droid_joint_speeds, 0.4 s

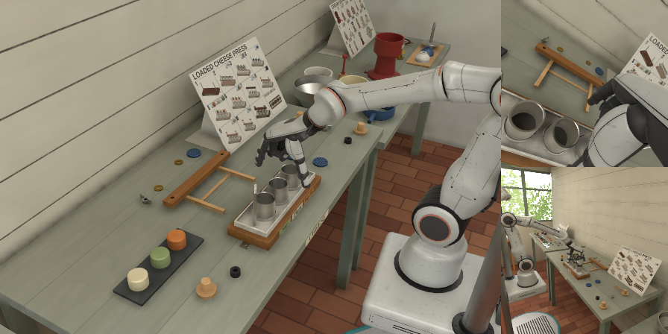R joints 11 -19 134 -13 32 -2, 499 -73 958, 0 0 -100, 97 -25 0, 100, tips 22 -16 175, 21 148 176, 9 62 105, -14 57 94, -30 56 85. Torso joints 419. Camera 95 1032 1772, 34 -75 -56, -91 -41 0

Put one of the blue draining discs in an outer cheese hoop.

[0.44, -0.02, -0.19, 0.68, 0.28, -1.23, 0.46, 0.000, 0.042, 0.005, -0.001, -0.049, 0.004, 0.000, 0.000, 0.000, 0.000, 0.000, 0.000, 0.000, 0.000, 0.000, 0.000]
